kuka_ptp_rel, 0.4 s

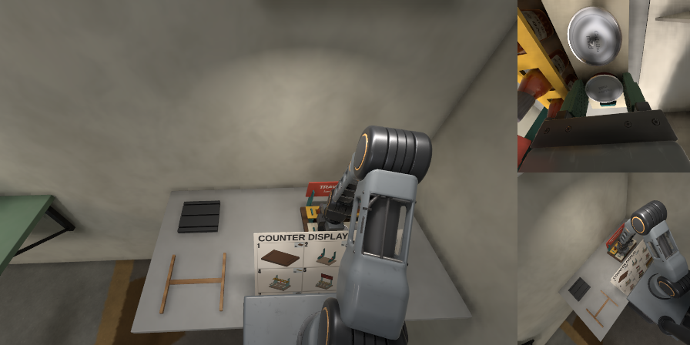R joints 16 45 119 4 14 69, 431 -105 853, 5 0 -100, -100 -1 -5, 56. Torso joints 592. Base. Camera 20 164 1620, 68 -2 -73, -3 -100 0

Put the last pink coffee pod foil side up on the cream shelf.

PTP_REL {A1 0.05, A2 -0.04, A3 0.17, A4 0.15, A5 -0.11, A6 -0.68}
GRIP(71.0)
